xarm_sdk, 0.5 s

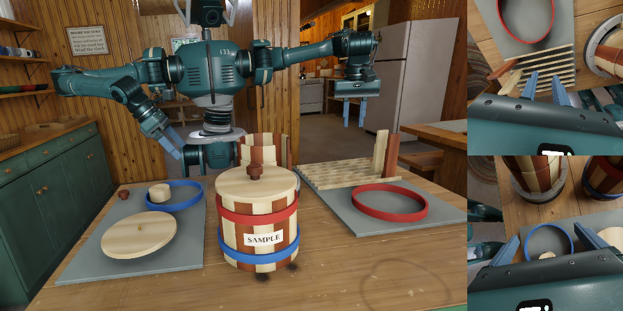R 441 -118 171, 0 55 -84, 100 1 0, 110. L 473 390 204, 0 0 -100, -43 -90 0, 28. Base. Camera 1155 -17 372, -95 7 -32, 10 99 -8
right.set_servo_cartesian([441.4, -118.4, 170.9, -179.9, -33.1, 90.3])
right.set_gripper_position(850)
left.set_servo_cartesian([472.8, 389.6, 203.7, 179.8, 0.2, -25.2])
left.set_gripper_position(216)
base.move(0.0, 0.0, 0.0)

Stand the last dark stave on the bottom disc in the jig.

left.set_servo_cartesian([473.4, 412.2, 202.6, 179.8, 0.2, -5.1])
base.move(0.0, -0.2, 0.0)
